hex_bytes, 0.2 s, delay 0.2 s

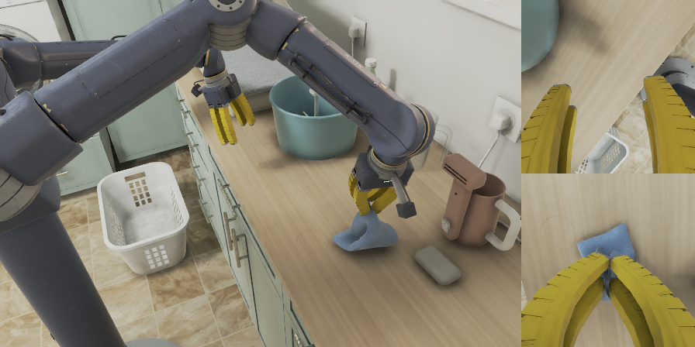R 175 624 651, -10 96 27, 98 6 16, 0. L -107 640 980, 25 96 -12, -46 1 -89, 78. Camera 740, -5 63 78, 100 7 0

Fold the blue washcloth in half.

7D38477D98347E5A67FFF8008008008008008004AE
